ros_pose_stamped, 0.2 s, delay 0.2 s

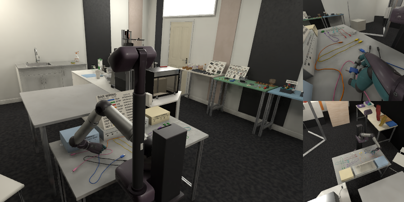R 543 80 46, 46 -47 -75, -71 -71 1, 4, tips 18 33 106, 19 60 108, 6 45 63, -10 42 56, -22 42 51. Base. Camera -643 564 901, 73 -59 -34, -61 -79 4
pose: {position: {x: 0.5432, y: 0.0798, z: 0.0465}, orientation: {x: 0.865, y: -0.357, z: 0.324, w: 0.139}}
gripper: {position: 0.0044}
thumb: {thumb_x: 0.0182, thumb_y: 0.0330, thumb_z: 0.1058}
index: {index_x: 0.0186, index_y: 0.0600, index_z: 0.1077}
middle: {middle_x: 0.0062, middle_y: 0.0449, middle_z: 0.0628}
ring: {ring_x: -0.0098, ring_y: 0.0425, ring_z: 0.0561}
little: {little_x: -0.0219, little_y: 0.0421, little_z: 0.0506}
base: {forward: 0.0000, left: 0.0000, turn_left: 0.000}

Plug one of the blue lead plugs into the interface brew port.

pose: {position: {x: 0.5977, y: 0.1721, z: 0.0549}, orientation: {x: 0.930, y: -0.123, z: 0.341, w: 0.051}}
gripper: {position: 0.0000}
thumb: {thumb_x: 0.0191, thumb_y: 0.0430, thumb_z: 0.1004}
index: {index_x: 0.0207, index_y: 0.0484, index_z: 0.1013}
middle: {middle_x: 0.0062, middle_y: 0.0450, middle_z: 0.0627}
ring: {ring_x: -0.0099, ring_y: 0.0427, ring_z: 0.0561}
little: {little_x: -0.0215, little_y: 0.0421, little_z: 0.0504}
base: {forward: 0.0001, left: 0.0000, turn_left: 0.000}
